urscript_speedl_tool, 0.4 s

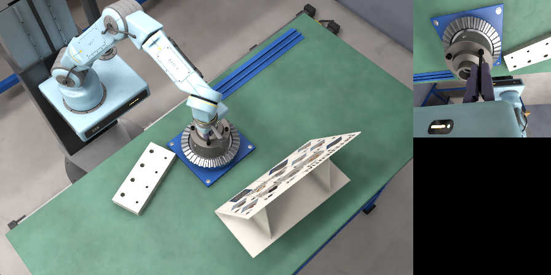R -46 1265 727, 1 100 0, -70 1 -71, 5. Base. Camera 1453, -3 87 49, 100 4 0

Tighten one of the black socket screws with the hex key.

speedl(in_tool([-0.004, -0.002, 0.002, -0.02, 0.00, 1.28]), a=5)
rq_move(255)
set_base([0.000, 0.000, 0.000])
